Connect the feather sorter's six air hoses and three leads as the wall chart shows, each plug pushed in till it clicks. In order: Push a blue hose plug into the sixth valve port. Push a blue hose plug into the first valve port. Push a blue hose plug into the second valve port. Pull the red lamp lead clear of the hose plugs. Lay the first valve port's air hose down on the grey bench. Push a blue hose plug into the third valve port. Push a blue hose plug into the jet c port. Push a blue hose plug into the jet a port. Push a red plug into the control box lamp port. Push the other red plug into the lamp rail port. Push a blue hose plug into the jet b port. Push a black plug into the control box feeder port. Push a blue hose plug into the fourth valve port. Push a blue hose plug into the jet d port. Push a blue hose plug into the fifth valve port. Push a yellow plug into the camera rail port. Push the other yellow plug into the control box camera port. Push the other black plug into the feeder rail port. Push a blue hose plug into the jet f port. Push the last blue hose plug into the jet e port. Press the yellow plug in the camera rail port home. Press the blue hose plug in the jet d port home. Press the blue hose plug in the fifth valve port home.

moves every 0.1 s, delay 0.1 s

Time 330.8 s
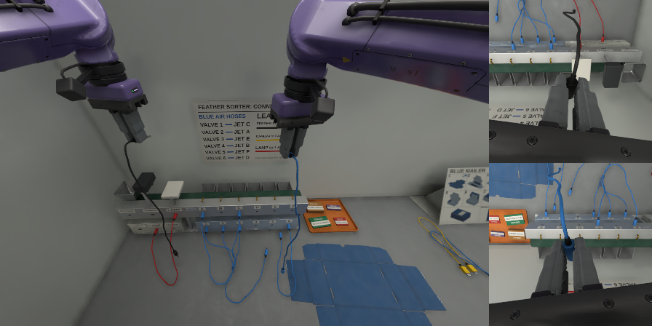C538 R529555324499600503403500476013e581514258 L436551333501600502401500516013e417515250 E500538

hold
hold
hold
hold
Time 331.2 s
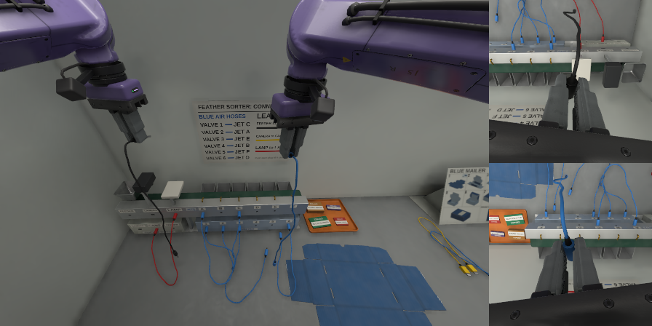C538 R529555324499600503403500476013e581514258 L436551333501600502401500516013e417515250 E500538

hold
hold
hold
hold
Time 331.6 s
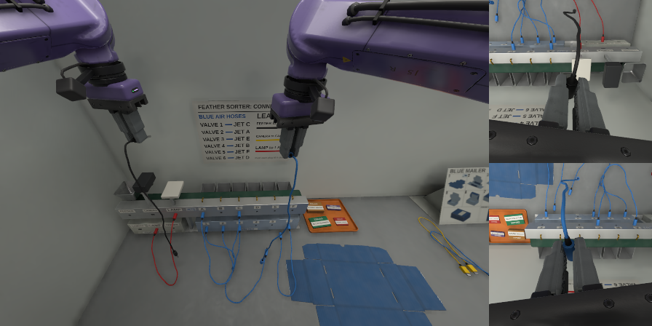C538 R529555324499600503403500476013e581514258 L436551333501600502401500516013e417515250 E500538

hold
hold
hold
hold
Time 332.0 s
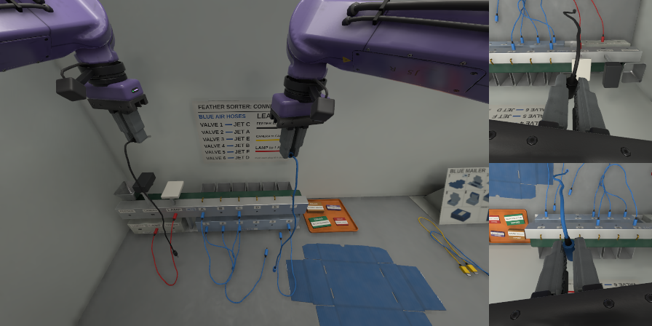C538 R529555324499600503403500476013e581514258 L436551333501600502401500516013e417515250 E500538

hold
hold
hold
hold
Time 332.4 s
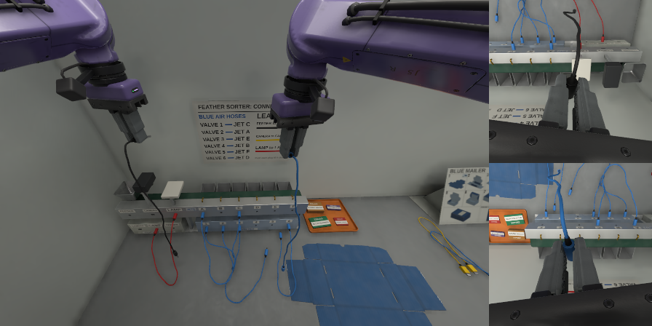C538 R529555324499600503403500476013e581514258 L436551333501600502401500516013e417515250 E500538

hold
hold
hold
hold
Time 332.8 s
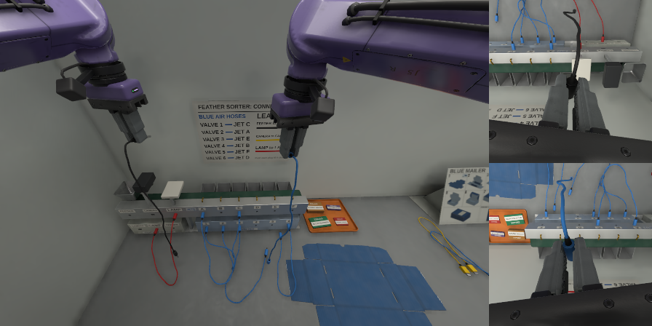C538 R529555324499600503403500476013e581514258 L436551333501600502401500516013e417515250 E500538

hold
hold
hold
hold
